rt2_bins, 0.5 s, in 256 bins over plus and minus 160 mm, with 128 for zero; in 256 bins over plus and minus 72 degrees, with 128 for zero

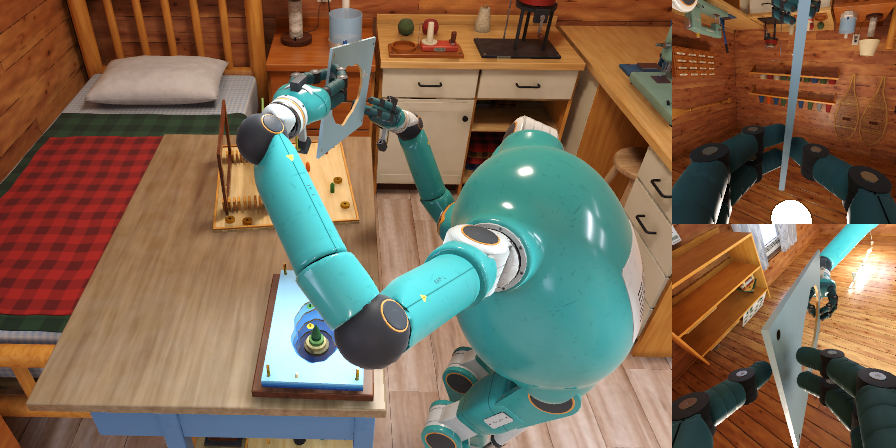R 410 -81 1196, 19 80 57, -98 15 13, 20, tips 0 -19 145, 12 18 146, -12 18 147. L 374 168 1369, 4 -100 -1, 100 4 0, 0, tips 0 10 144, 12 -5 145, -12 -6 146. Base. Camera -21 974 1765, 34 -71 -62, -90 -43 0

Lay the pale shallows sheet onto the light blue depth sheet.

0 128 128 128 128 128 128 243 128 134 127 128 123 128 128 121 127 128 128 128 128 128 128 255 128 128 128 128 128 128 128 128 128 128 128 128
